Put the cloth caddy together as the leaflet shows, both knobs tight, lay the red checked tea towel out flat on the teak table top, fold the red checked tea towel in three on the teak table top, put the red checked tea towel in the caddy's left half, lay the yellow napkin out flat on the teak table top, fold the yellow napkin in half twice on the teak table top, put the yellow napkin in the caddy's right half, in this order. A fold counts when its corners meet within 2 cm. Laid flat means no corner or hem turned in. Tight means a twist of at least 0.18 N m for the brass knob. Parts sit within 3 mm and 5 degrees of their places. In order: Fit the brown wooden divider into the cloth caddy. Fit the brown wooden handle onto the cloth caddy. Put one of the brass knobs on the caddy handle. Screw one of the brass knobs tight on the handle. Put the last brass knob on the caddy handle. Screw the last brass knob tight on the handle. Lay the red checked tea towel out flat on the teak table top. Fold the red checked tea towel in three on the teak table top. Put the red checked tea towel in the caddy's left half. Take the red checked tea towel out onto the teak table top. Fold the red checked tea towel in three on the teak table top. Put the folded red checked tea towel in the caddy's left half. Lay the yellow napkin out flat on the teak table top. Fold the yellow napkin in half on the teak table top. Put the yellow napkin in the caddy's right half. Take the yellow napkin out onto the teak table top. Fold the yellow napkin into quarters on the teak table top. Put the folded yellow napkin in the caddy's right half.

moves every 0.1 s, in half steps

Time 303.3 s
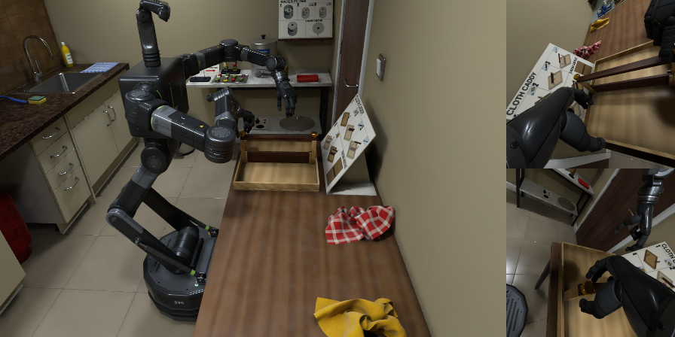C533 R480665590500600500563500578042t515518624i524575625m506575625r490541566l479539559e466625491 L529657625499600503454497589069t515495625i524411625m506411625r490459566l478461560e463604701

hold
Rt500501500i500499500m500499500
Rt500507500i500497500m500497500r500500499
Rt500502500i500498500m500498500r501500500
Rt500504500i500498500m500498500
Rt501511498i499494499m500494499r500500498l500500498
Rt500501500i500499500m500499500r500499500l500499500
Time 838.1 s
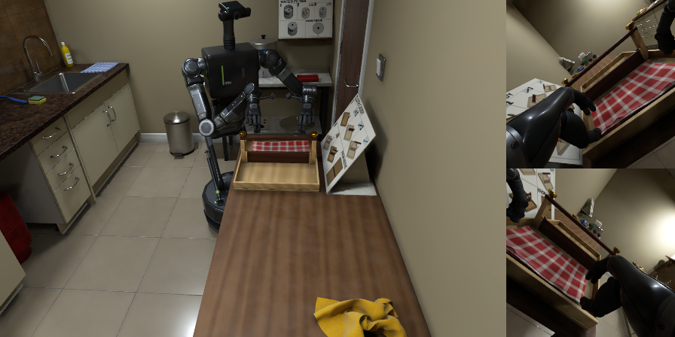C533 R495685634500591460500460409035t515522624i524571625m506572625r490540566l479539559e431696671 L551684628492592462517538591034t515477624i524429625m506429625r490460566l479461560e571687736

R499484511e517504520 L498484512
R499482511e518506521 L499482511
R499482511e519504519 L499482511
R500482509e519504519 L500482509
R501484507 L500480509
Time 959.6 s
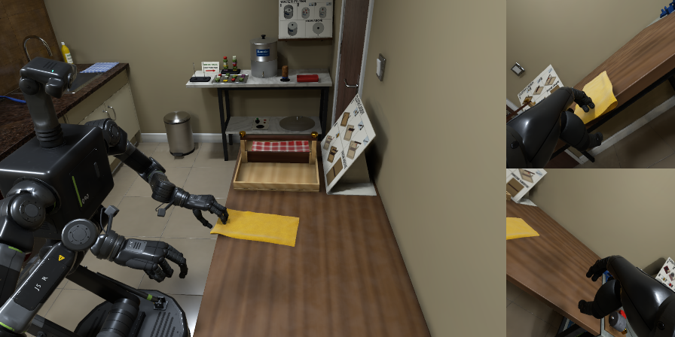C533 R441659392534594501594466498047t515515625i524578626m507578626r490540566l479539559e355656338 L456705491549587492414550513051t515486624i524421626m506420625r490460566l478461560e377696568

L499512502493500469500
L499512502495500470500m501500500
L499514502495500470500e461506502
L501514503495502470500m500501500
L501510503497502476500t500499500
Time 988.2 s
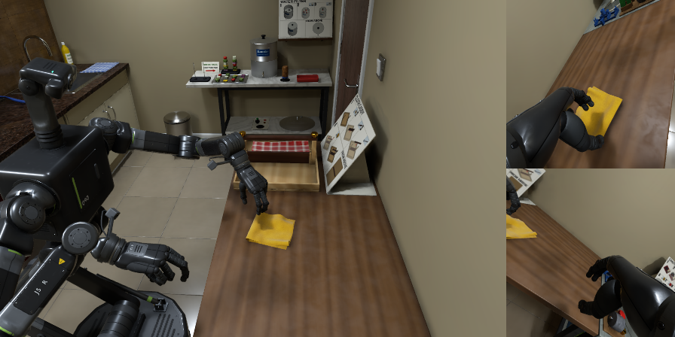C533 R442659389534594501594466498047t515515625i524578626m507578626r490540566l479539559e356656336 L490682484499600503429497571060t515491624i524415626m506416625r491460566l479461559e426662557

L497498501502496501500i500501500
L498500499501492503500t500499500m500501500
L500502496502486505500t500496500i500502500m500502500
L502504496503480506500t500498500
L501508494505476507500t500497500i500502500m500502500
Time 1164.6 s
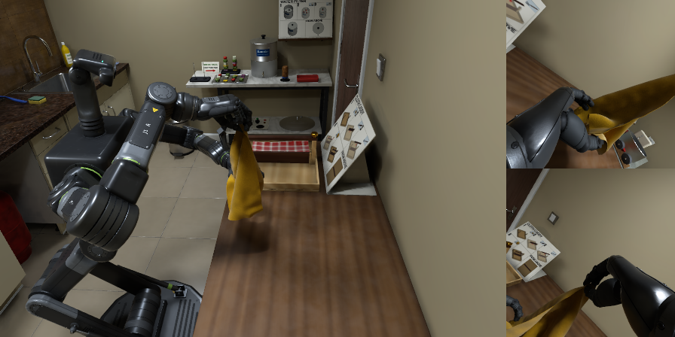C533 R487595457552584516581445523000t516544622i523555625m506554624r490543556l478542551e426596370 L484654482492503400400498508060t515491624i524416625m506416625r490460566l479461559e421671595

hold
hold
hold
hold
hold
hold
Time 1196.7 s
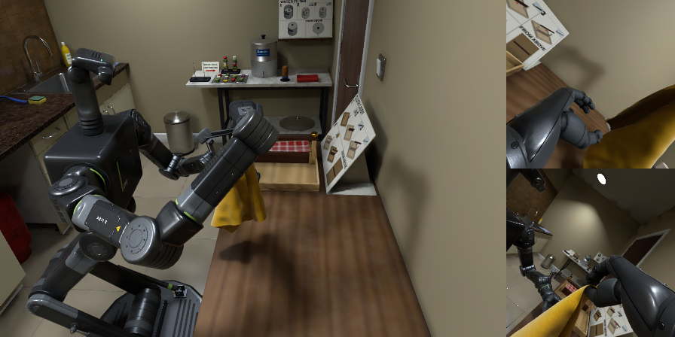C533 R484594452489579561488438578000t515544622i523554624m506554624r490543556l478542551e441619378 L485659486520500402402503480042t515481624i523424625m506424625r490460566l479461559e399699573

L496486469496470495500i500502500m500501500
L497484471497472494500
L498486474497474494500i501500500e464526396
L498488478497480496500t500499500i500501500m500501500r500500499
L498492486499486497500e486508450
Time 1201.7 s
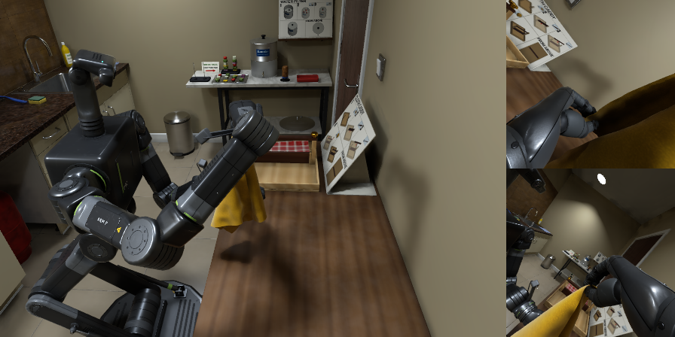C533 R484594452489579561488438578000t515544622i523554624m506554624r490543556l478542551e441620378 L495657463553495416416503446000t515462625i524448626m506447626r490460566l479461559e402706534

Lt499493499i500506498m500507499
Lt500492499
Lt501491497i499504499m500505497
Lt501484495i498505498m499507496r500500498l500500498
Lt502479493i497507497m499510494r500500497
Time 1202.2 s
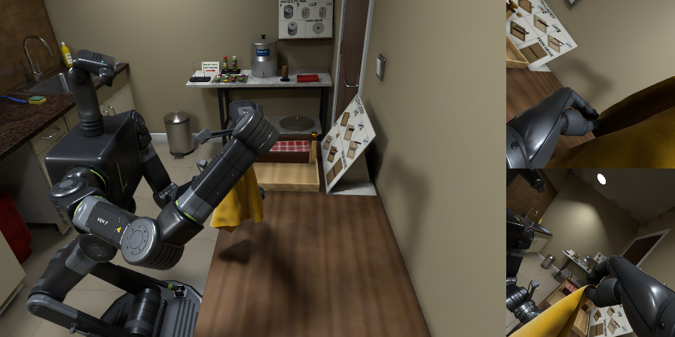C533 R484594452489579561488438578000t515544622i523554624m506554624r490543556l478542551e441620378 L495657463553495416416503446000t515462626i524451625m507449627r490460565l479461558e402706534

Ll501500497
Lm498510495r500500497
Lr500500497l501499498
Ll500500498
Lr500500497l500500498
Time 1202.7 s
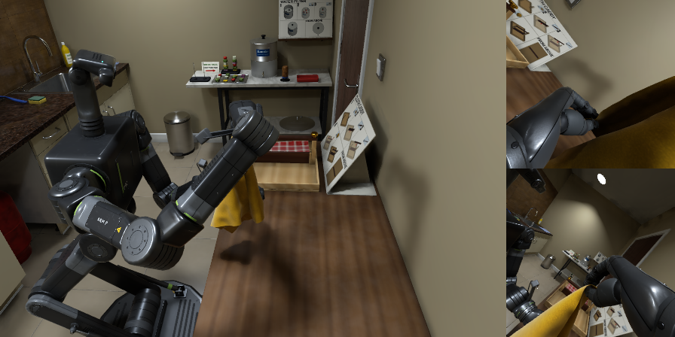C533 R484594452489579561488438578000t515544622i523554624m506554624r490543556l478542551e441620378 L495657463553495416416503446000t515462626i524451625m506449627r490460561l479460555e402706534

Ll500500498
Lr500499497l500499498
Ll500499498
Lr500499498l500499498
Lr500499498
Ll500499499
Lr499499499
Lr499498499
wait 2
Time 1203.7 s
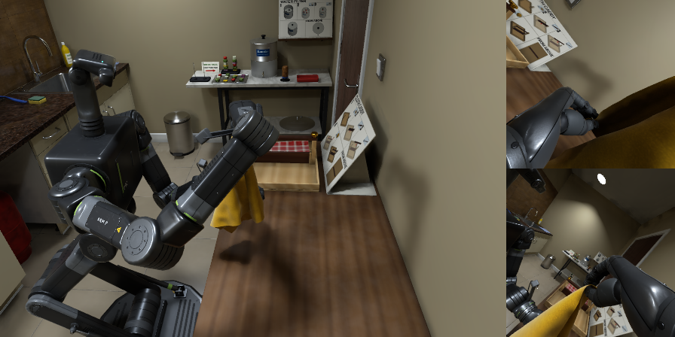C533 R484594452489579561488438578000t515544622i523554624m506554624r490543556l478542551e441620378 L495657463553495416416503446000t515462626i524451625m506449627r490457556l478458551e402706534

hold
R498502499496498498500 L497496510502502501500e514496521
R497506496493494496500 L495492518506504501500e527492543
R497510492488490496500 L496488529509506500500e541484569
R496514491487486495500 L494486537512508502500
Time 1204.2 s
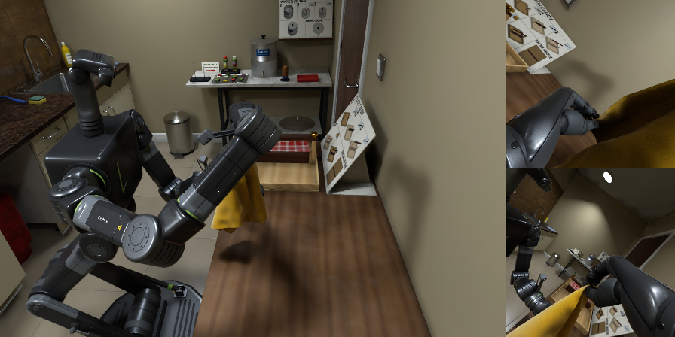C533 R484596450488582556484443580000t515544622i523554624m506554624r490543556l478542551e442619379 L494656466551499414414505449000t515462626i524451625m506449627r490457556l478458551e406704541

R496518487485484494500 L495486545514510503500
R497520485482482495500 L492484545517512502500
R497520485480482494500 L495482545519512503500
R498520487480480494500 L496482543519512503500
R497518489481480493500 L497484541519512503500
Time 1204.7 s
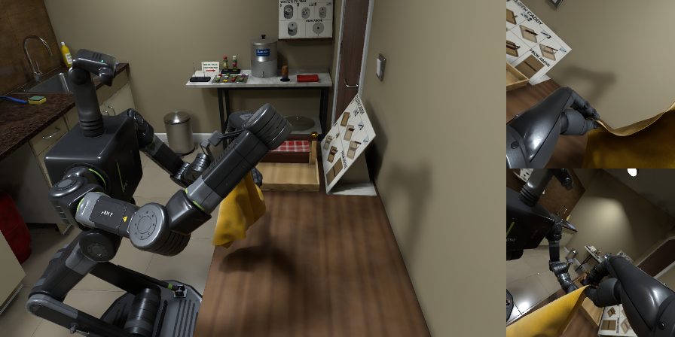C533 R483602446485590541468456584000t515544622i523554624m506554624r490543556l478542551e445616384 L493653477542513410409509459000t515462626i524451625m506449627r490457556l478458551e415697560

R497516489481482493500 L495484536517512502500
R496514491481482493500 L495482531517512502500
R495514493483482493500e509478518 L495482527517510502500
R494510495489482490500 L495482522516508499500e523462543
R495508493498482486500 L495484518514506498500
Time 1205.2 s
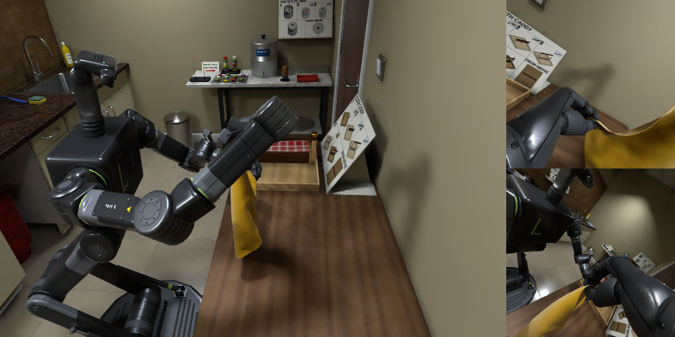C533 R483606443486595528452469582000t515544622i523554624m506554624r490543556l478542551e446612388 L492650483535527410406514468000t515462626i524451625m506449627r490457556l478458551e422688575

R492504494505480482500 L494482515512504495500
R493508492507480483500 L493490514513502493500
R495506493507482483500 L494488512513500493500
R494506495507482483500 L496488512513500493500
R494506495507482481500e494500490 L496486512510502494500
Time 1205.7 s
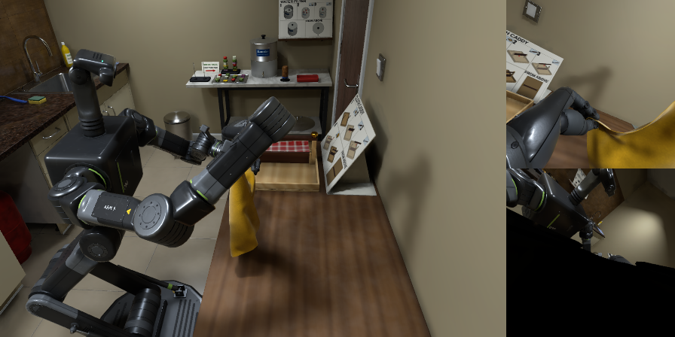C533 R482608441496595532435473571000t515544622i523554624m506554624r490543556l478542551e446613387 L491647487535534413407522471000t515462626i524451625m506449627r490457556l478458551e424682580

R494504495507482481500 L496488512510502494500
R492502494507482481500e490492486 L494486511511502492500
R494506495508482484500 L495488509513500493500e510484514
R496504495508482484500 L497488510513500493500
R495500497509482482500e493494492 L498484508511502492500
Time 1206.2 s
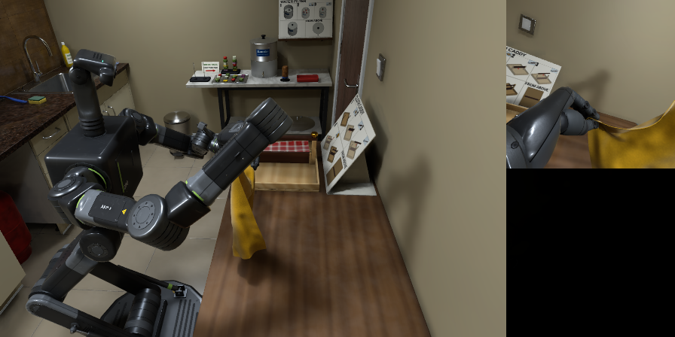C533 R482609440505592538421480558000t515544622i523554624m506554624r490543556l478542551e444611384 L491644489537541416408530474000t515462626i524451625m506449627r490457556l478458551e426677584

R494506495507482481500 L495492509512502495500
R494504495507482481500e492494489 L495486509512502495500
R493504496507482483500 L496486507513500493500
R493502496507482481500e492496489 L498484508511500492500
R493502496507482481500 L496486507511502492500
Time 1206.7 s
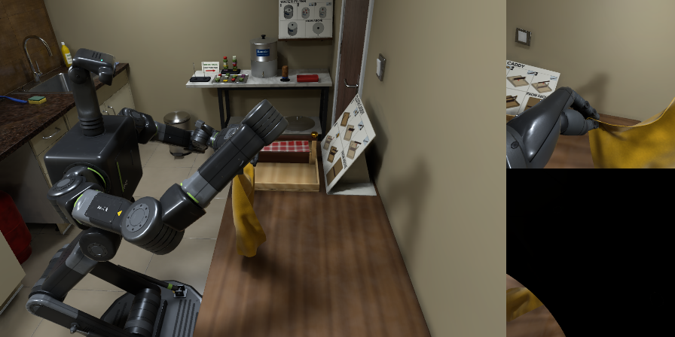C533 R481611439513588546411490544000t515544622i523554624m506554624r490543556l478542551e442611382 L491642491538547420410537479000t515461626i524451625m506449627r490457556l478458551e427672587

R494502495507482481500e492494489 L495486509513502493500
R495502497508480484500 L495486506513502493500
R495504497508482484500e492494489 L496484507512500495500
R496506495507482481500 L495484506510502494500
R494504495507482481500 L492484507511502492500
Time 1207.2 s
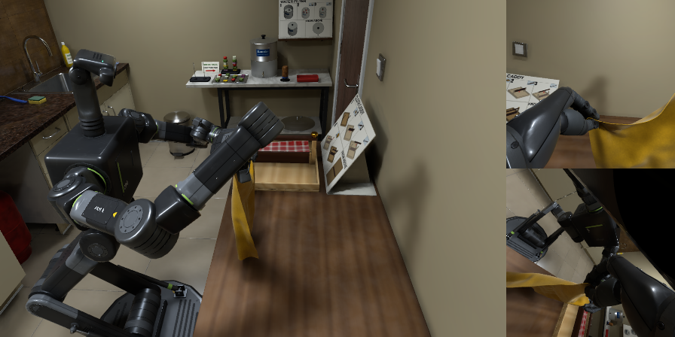C533 R480612438518582554404501529000t515544622i523554624m506554624r490543556l478542551e440611379 L490639493540553425412544484000t515461626i524451625m506449627r490457556l478458551e429668589

R493504496507480481500e494502490 L492484507513502493500
R495506497507482481500 L492484507513500493500
R496506495507482481500 L493482505513500493500
R495508497507482483500 L493482505511502492500
R494508499505486482500e490504488 L493482505513502493500
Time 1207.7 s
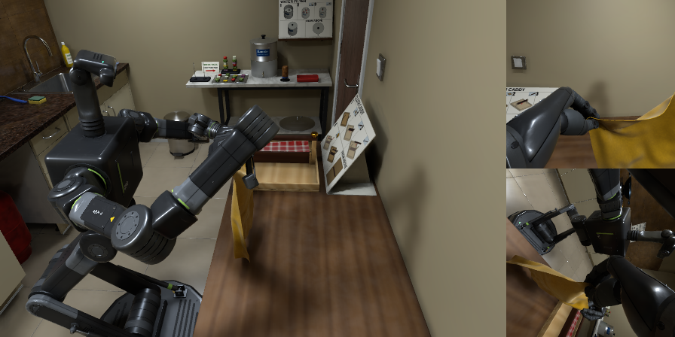C533 R479614437521576562402515514000t515544622i523554624m506554624r490543556l478542551e439612377 L489635495542558430414551490000t515461626i524451625m506449627r490457556l478458551e431663591

R491508500501490480500 L492480507514500494500
R489508499497496476500 L490476506517498493500
R490512497493500474500 L490476506517498493500
R490512497493502474500 L491472504520500492500
R491514500493500474500 L488470505520500492500
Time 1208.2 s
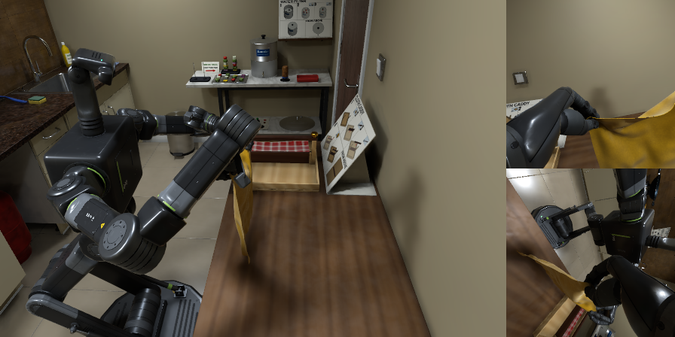C533 R478617437535572560407535511000t515544622i523554624m506554624r490543556l478542551e434613372 L487630496546565440418557498000t515461626i524450625m506449627r490457556l478458551e434656592

R488514501493500474500 L487468504520498492500
R488514501493502474500 L486468506519498494500
R489516499494502477500 L487468504517500493500
R491514500495502479500 L487472504514500494500
R493510501495500484500 L487478502512500495500
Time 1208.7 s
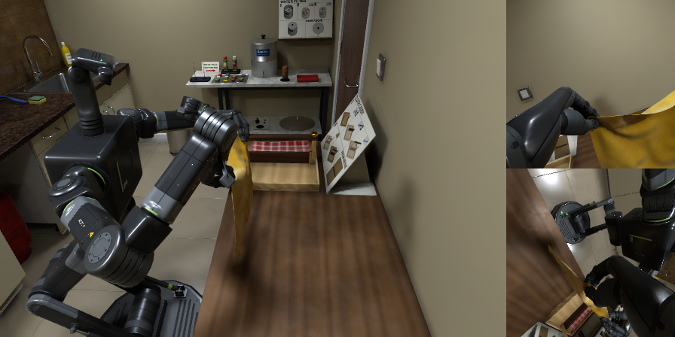C533 R477621436549566556416554510000t515544622i523554624m506554624r490543556l478542551e429616366 L484623497551570450421561505000t515461626i524450625m506449627r490457556l478458551e438647591

R493506501497500489500 L491482504509500496500
R495502502499500493500e490496493 L495488502505500498500
L496494503
hold
hold
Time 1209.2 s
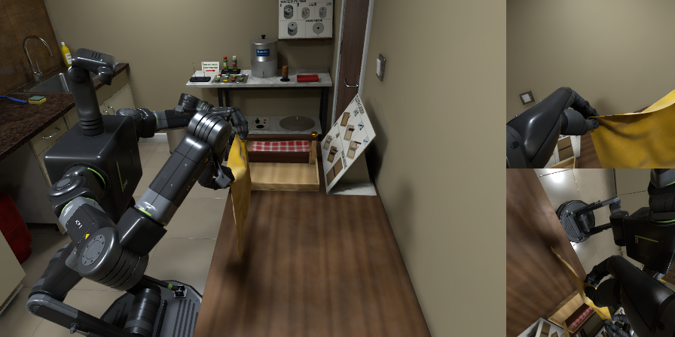C533 R477622436552564556419558509000t515544622i523554624m506554624r490543556l478542551e427615365 L484621498552572453421561507000t515461626i524450625m506449627r490457556l478458551e439644591

L497498501
hold
hold
hold
hold
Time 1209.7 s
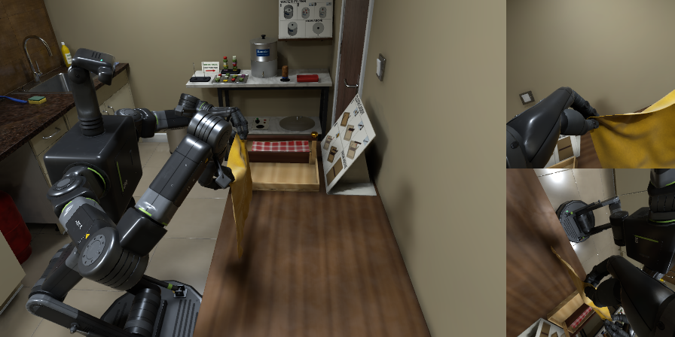C533 R477622436552565556419557509000t515544622i523554624m506554624r490543556l478542551e427615365 L484621498552572453421561507000t515461626i524450625m506449627r490457556l478458551e439644591

hold
hold
hold
hold
hold
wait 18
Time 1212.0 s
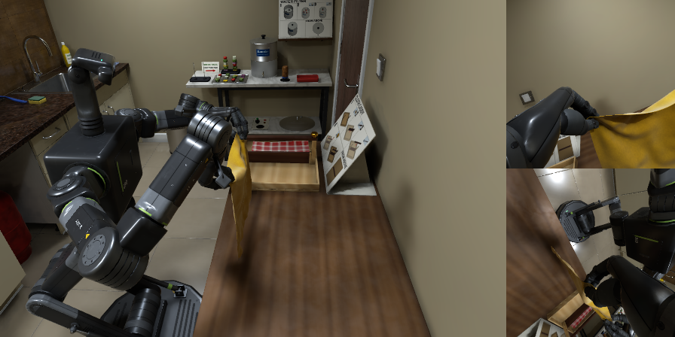C533 R477622436552565556419557509000t515544622i523554624m506554624r490543556l478542551e427615365 L484621498552572453421561507000t515461626i524450625m506449627r490457556l478458551e439644591

B497500500
B486501500
B470503500
B457504500
B449505500
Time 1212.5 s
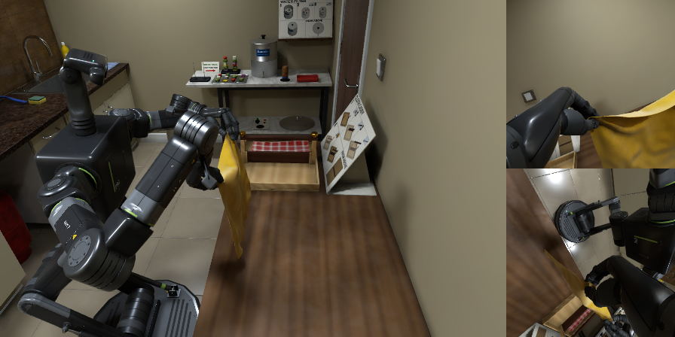C533 R466622437552565556419557509000t515544622i523554624m506554624r490543556l478542551e415615365 L473621499551572453421561507000t515461626i524450625m506449627r490457556l478458551e428644592

B448505501
B455504501
B468503500
B484502500
hold
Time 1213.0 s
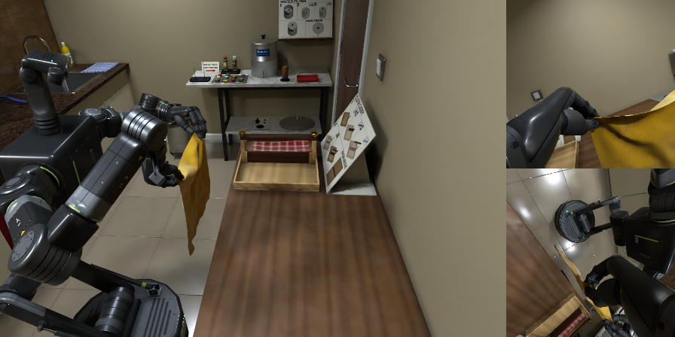C533 R443622440552564556419558509000t515544622i523554624m506554624r490543556l478542551e395616368 L450621501552571453422562507000t515461626i524450625m506449627r490457556l478458551e407645594

hold
hold
hold
hold
hold
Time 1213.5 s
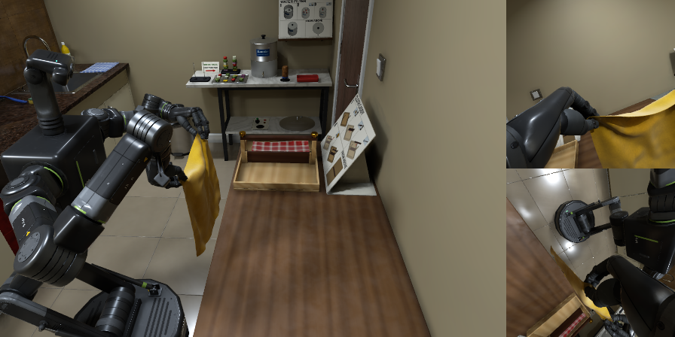C533 R445622440552564556419558509000t515544622i523554624m506554624r490543556l478542551e396615368 L452621501552571453422562507000t515461626i524450625m506449627r490457556l478458551e407644594

hold
hold
hold
hold
hold
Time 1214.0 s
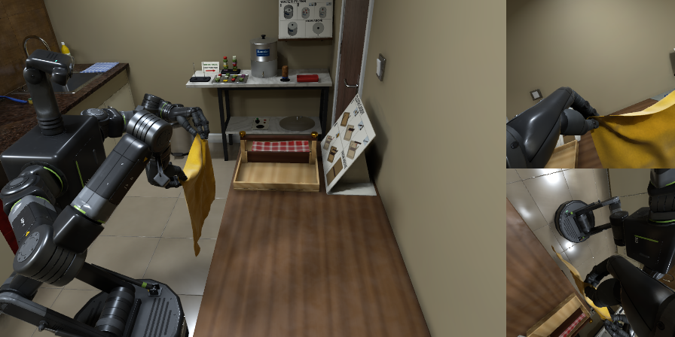C533 R445622440552565556419557509000t515544622i523554624m506554624r490543556l478542551e396615368 L452621501552572453421561507000t515461626i524450625m506449627r490457556l478458551e407644594

hold
hold
hold
hold
hold
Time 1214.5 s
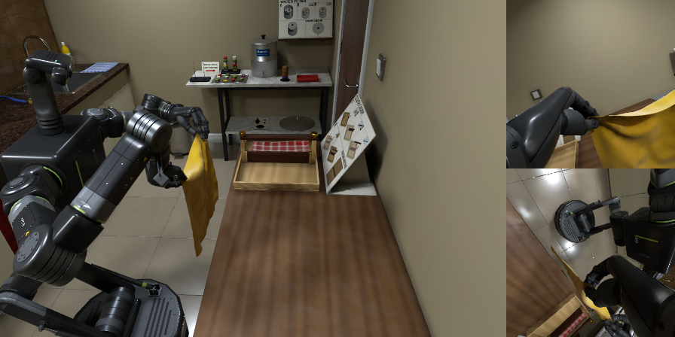C533 R445622440552565556419557509000t515544622i523554624m506554624r490543556l478542551e396615368 L452621501552572453421561507000t515461626i524450625m506449627r490457556l478458551e407644594

hold
hold
hold
hold
hold
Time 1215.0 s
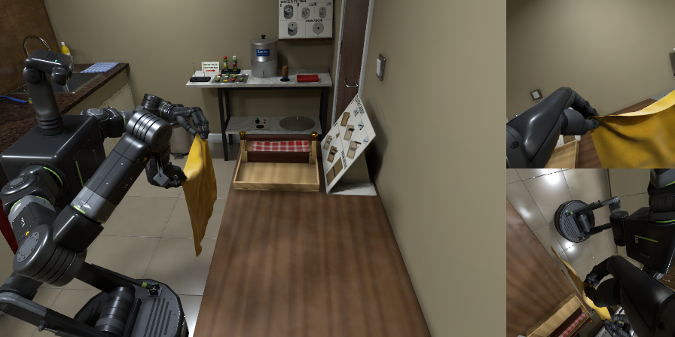C533 R445622440552565556419557509000t515544622i523554624m506554624r490543556l478542551e396615368 L452621501552572453421561507000t515461626i524450625m506449627r490457556l478458551e407644594

hold
hold
hold
hold
hold
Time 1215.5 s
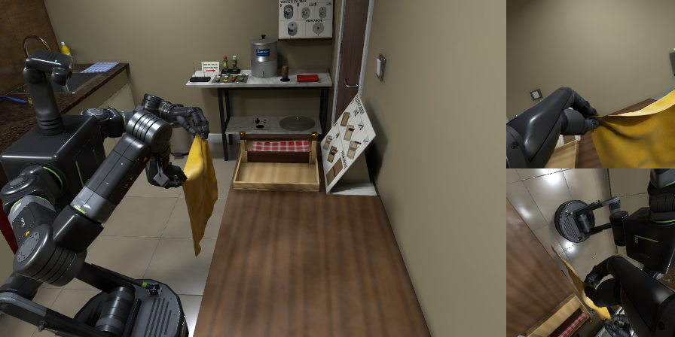C533 R445622440552565556419557509000t515544622i523554624m506554624r490543556l478542551e396615368 L452621501552572453421561507000t515461626i524450626m506450627r490457556l478458551e407644594

hold
hold
hold
hold
hold
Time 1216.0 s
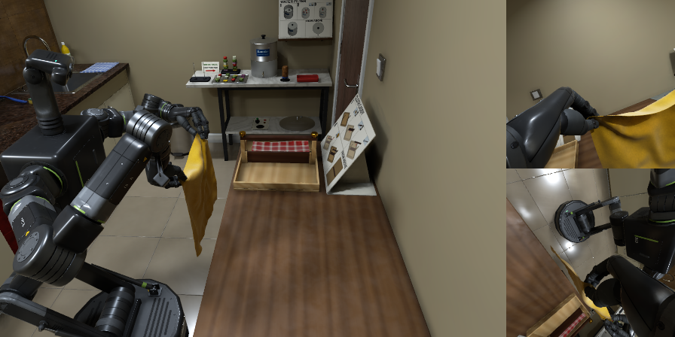C533 R445622440552565556419557509000t515544622i523554624m506554624r490543556l478542551e396615368 L452621501552572453421561507000t515461626i524450626m506450627r490457556l478458551e407644594

hold
hold
hold
hold
hold
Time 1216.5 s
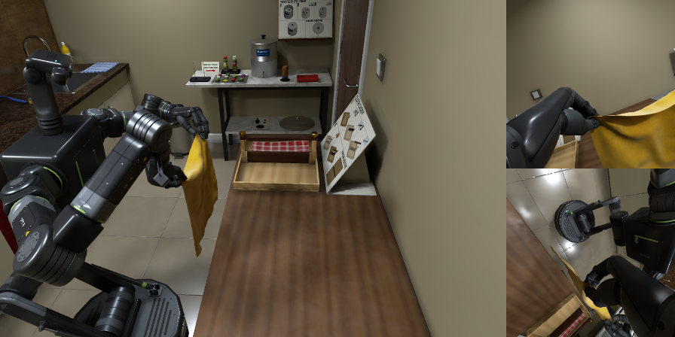C533 R445622440552565556419557509000t515544622i523554624m506554624r490543556l478542551e396615368 L452621501552572453421561507000t515461626i524450626m506450627r490457556l478458551e407644594

hold
hold
R497504501 L496504503
R497512501 L495512502499500502500
R496522498 L495522502501500503500
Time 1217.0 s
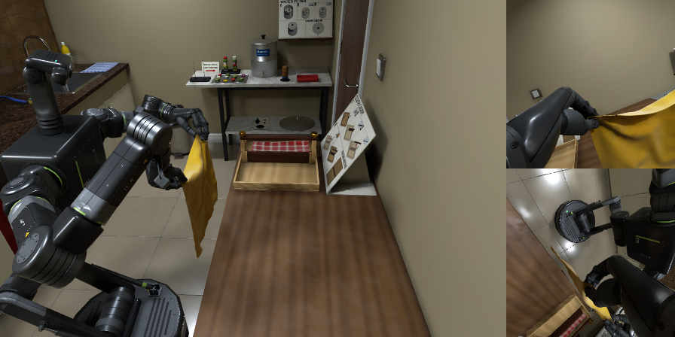C533 R445624440552564556419557509000t515544622i523554624m506554624r490543556l478542551e395616368 L452623501551572453421561507000t515461626i524450626m506450627r490457556l478458551e407645595

R496528498499500502500 L495530502502500505500
R496536498 L496536503502500505500
R496540498501500503500 L496540503500500504500
R496542498501500503500 L496542503500500504500
R498542499 L496540503501500507500
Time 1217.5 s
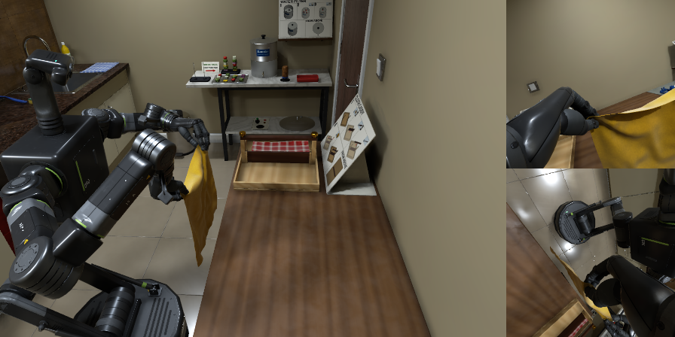C533 R445634439551566556417556509000t515544622i523554624m506554624r490543556l478542551e393621366 L451633502548574453418557508000t515461626i524450626m506450627r490457556l478458551e404650596

R498540499499500502500 L496538503501500507500
R496540498499500502500 L496540503501500507500
R496538498501500503500e489510492 L497540501502500505500
R497538501501500503500 L497540501502500505500
R497538501 L497538501500500504500
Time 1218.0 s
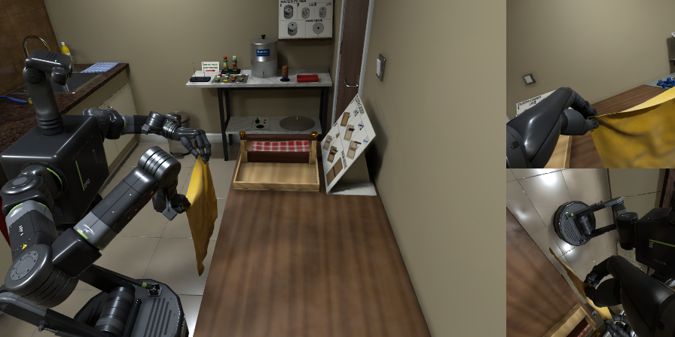C533 R445644439549566556416554510000t515544622i523554624m506554624r490543556l478542551e391624364 L451643502544577454415553508000t515461626i524450626m506450627r490457556l478458551e400655597

R497538501499500502500 L499538502499500506500e484510510
R498538499498500504500 L501536503501500507500
R501536498499500506500 L504536502502502505500
R505538498499502506500 L508536502502500505500
R511536501499502506500 L512536502501500507500
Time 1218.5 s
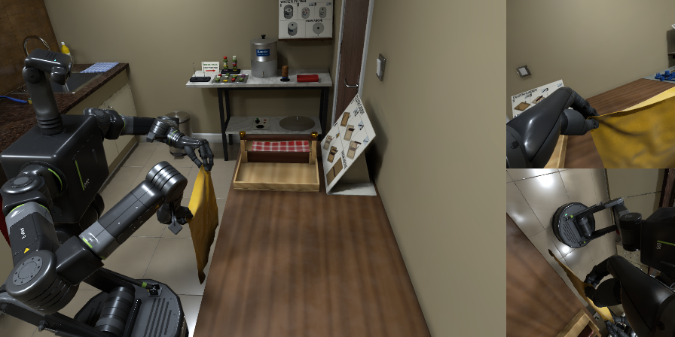C533 R445654438547569555414551510000t515544622i523554624m506554624r490543556l478542551e390628363 L452653502539580454413548509000t515461626i524450626m506450627r490457556l478458551e397658599

R515538501497502505500 L513536500501500507500
R519538499497500505500 L516536499501500507500
R522536496498502508500 L519534499499500506500
R522534496498502508500 L522534500499500506500
R523532499497502505500 L523534499502500505500
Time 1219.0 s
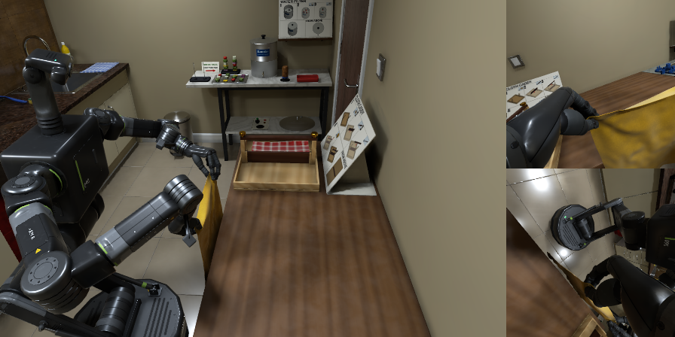C533 R451664437543573554411545510000t515544622i523554624m506554624r490543556l478542551e394632366 L457663502534582454410542509000t515461626i524450626m506450627r490457556l478458551e395662598

R523532499497502505500 L524534497502500505500
R523532499499502506500 L524534497502500505500
R522532498499500506500e518506514 L523532499499500506500
R522532498499500506500 L523532499499500506500
R523530499 L523532499500500504500e505504494
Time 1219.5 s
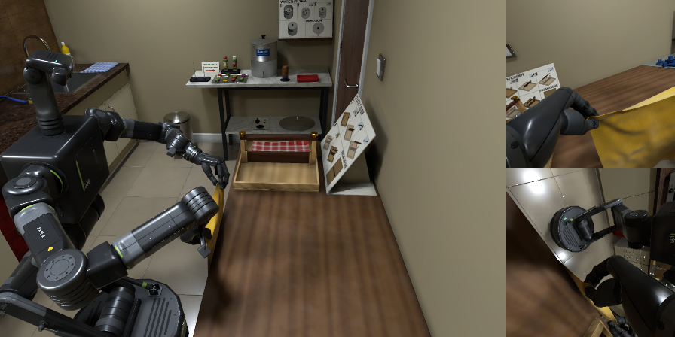C533 R457673437539575553409541510000t515544622i523554624m506554624r490543556l478542551e398634369 L464672501530584455408537509000t515461626i524450626m506450627r490457556l478458551e396665596

R525530500500502504500 L523532499500500504500
R525530500500500504500 L523530499500500504500
R525528500500500504500 L526530498502500505500
R525528500498500504500 L526528498502500505500
R526528498499502506500 L527526496500500504500
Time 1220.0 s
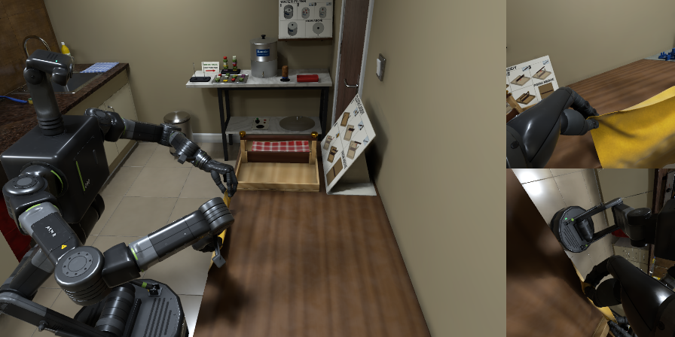C533 R464681437536577552408537510000t515544622i523554624m506554624r490543556l478542551e403637374 L470680500526586455406533510000t515461626i524450626m506450627r490457556l478458551e397666593

R529528497 L529526497500500504500
R530528498500500504500 L528528499500500504500
R530526500500500504500 L528526499500500504500
R528524499500500504500 L526524498500500504500
R524520497498500504500 L526520498500498504500
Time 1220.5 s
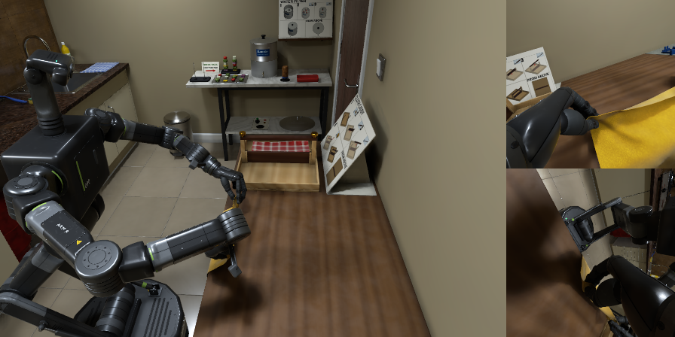C533 R471688436533579553406532510000t515544622i523554624m506554624r490543556l478542551e409640381 L477687499522587455405529510000t515461626i524450626m506450627r490457556l478458551e400667590

R519516499 L520516497501498503500
R513510500499502502500 L513510498502500501500
L504506500
R500500500500500500500
hold
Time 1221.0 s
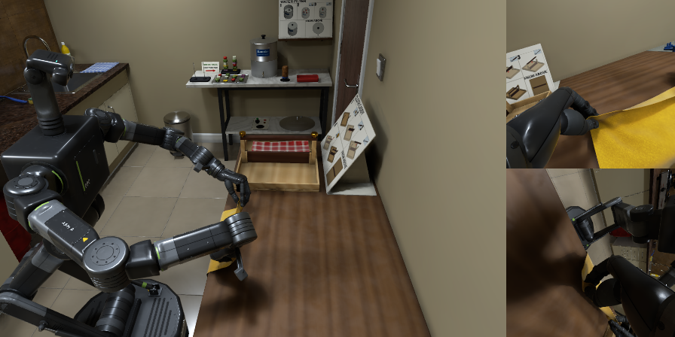C533 R474690436532579552406531511000t515544622i523554624m506554624r490543556l478542551e411641385 L480690499521587456404528510000t515461626i524450626m506450627r490457556l478458551e401668588

hold
hold
hold
hold
L498496499
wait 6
B501500500
B502500500
B504500500
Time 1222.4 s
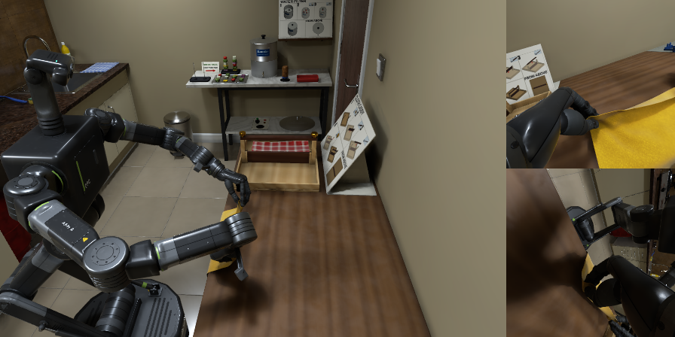C533 R474690435532579552406531511000t515544622i523554624m506554624r490543556l478542551e411641385 L480689499521587456404528510000t515461626i524450626m506450627r490457556l478458551e401668588

B506499500
B508499500
B510499500
B511499500
B512499500
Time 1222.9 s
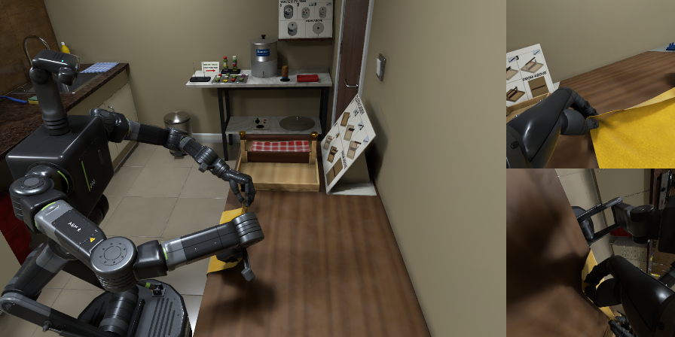C533 R479690435532579552406531510000t515544622i523554624m506554624r490543556l478542551e416641385 L485689498521587456404528510000t515461626i524450626m506450627r490457556l478458551e406668587

L497498501 B513500500
B514499500
B515499500
B515499500
B516499500
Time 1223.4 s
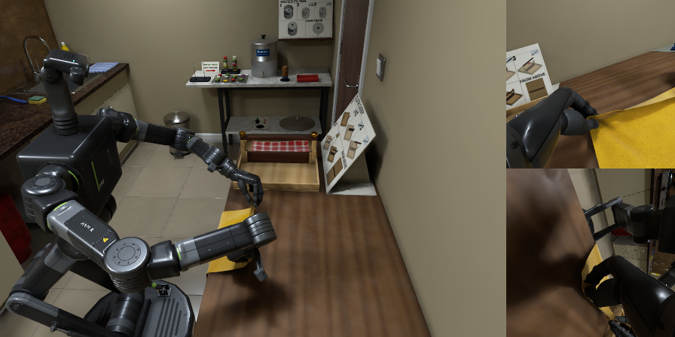C533 R486690434532579552406531511000t515544622i523554624m506554624r490543556l478542551e424641384 L493690498521587456404528510000t515461626i524450626m506450627r490457556l478458551e414668587

B516499500
B516499500
B516499500
B516499500
B515499499
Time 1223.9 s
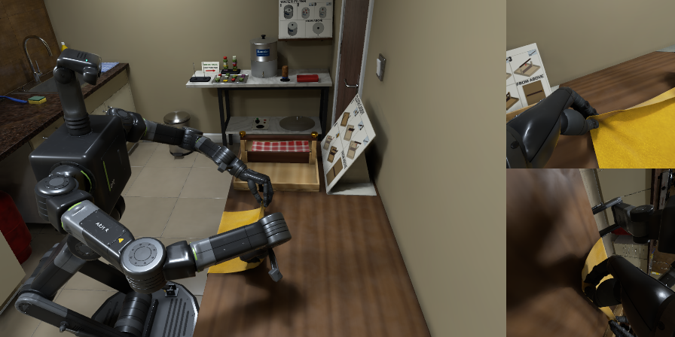C533 R495690434532579552406531511000t515544622i523554624m506554624r490543556l478542551e433641383 L502690497521587456404528510000t515461626i524450625m506450627r490457556l478458551e423668586

B514499499
B513499500
B512499500
B511499500
B509499500
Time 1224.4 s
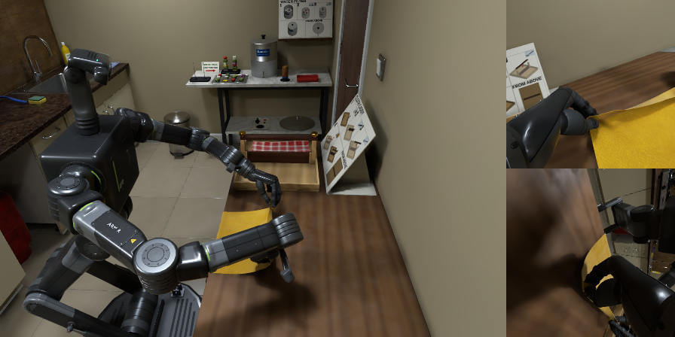C533 R502690433532579552406531511000t515544622i523554624m506554624r490543556l478542551e439641383 L509690496521587456404528510000t515461626i524450626m506450627r490457556l478458551e430668585

B508499500
B507500500
B505500500
B503500500
hold
